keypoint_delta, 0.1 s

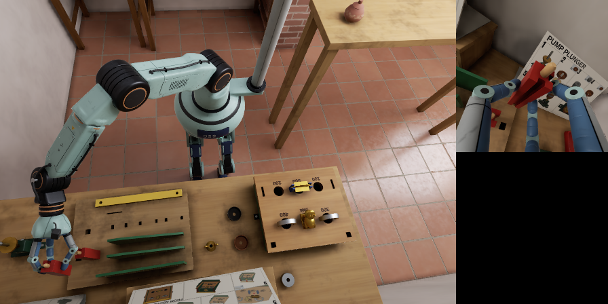R -447 829 18, 4 44 -90, -99 -10 -9, 31, tips 0 -29 147, 18 11 145, -17 11 144. Base. Camera 1870, 6 90 43, 100 -7 0

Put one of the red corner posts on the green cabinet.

R558483495484496497515499500t500516494i499488497m500490498 B500500500
